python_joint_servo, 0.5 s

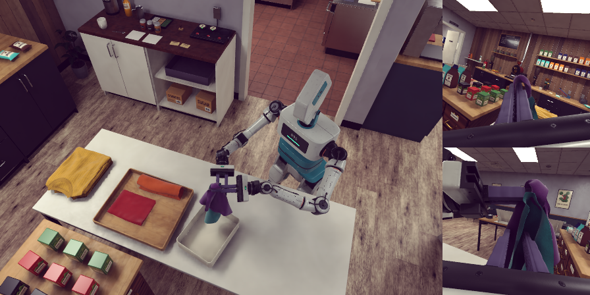R joints 51 11 -27 81 72 -38 -32, 692 31 358, 62 79 3, 79 -62 0, 29. L joints 75 28 -62 84 10 -23 85, 743 38 450, 86 -49 15, -50 -75 43, 3. Torso joints 357. Base. Camera 1179 700 1721, -38 -52 -77, -80 59 -1
right.servo_j([0.896, 0.194, -0.476, 1.419, 1.261, -0.655, -0.557])
right.gripper.move(0.029)
left.servo_j([1.316, 0.493, -1.080, 1.473, 0.174, -0.393, 1.484])
left.gripper.move(0.003)
torso.move(0.357)
base.move(0.000, 0.000, 0.000)

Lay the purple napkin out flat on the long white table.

right.servo_j([0.896, 0.194, -0.475, 1.418, 1.265, -0.655, -0.562])
right.gripper.move(0.024)
left.gripper.move(0.000)
